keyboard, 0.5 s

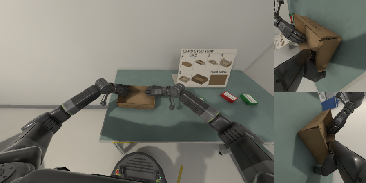R 120 552 455, 1 83 56, -100 -4 7, 56, tips 15 11 124, 21 82 126, 4 82 126, -12 83 121, -28 84 109. L -126 541 479, -15 71 69, -96 -27 7, 39, tips 16 -25 124, 21 -81 125, 4 -77 126, -13 -77 122, -28 -78 109. Base. Head 6 46. Camera 571, 0 75 66, 100 0 0

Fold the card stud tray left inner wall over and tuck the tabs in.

R> x3 index 1 -1 0 L> x32 thumb 3 -23 -9 index 0 10 1 middle 0 13 -6 ring 0 20 -7
